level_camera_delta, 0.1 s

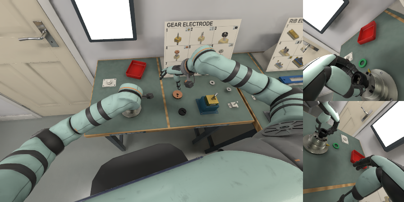R 94 453 370, -1 100 0, -79 -1 62, 81, tips 13 -10 103, 20 89 104, 6 89 105. L -102 510 309, -1 100 2, 48 3 -88, 28, tips 13 -19 105, 20 -60 105, 5 -58 106. Base. Head -17 56. Camera 1426, 1 86 51, 100 -2 0

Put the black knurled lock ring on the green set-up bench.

R500500500500500500500t500500500 L500496500500500501486t501484496i499508498m501509497 B500500500 E501500
